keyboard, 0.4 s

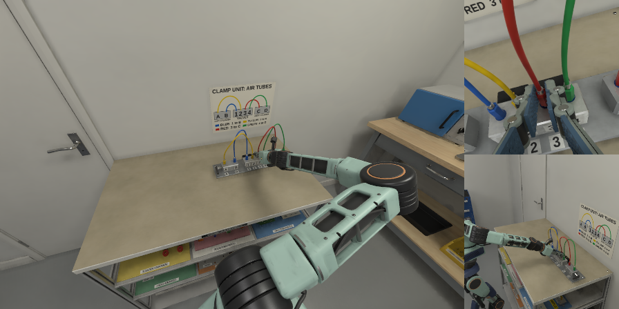R 152 603 762, -23 54 81, 96 0 27, 13. Base. Head -40 39. Camera 1553, 0 62 78, 100 0 0

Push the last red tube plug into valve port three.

> f9 x13
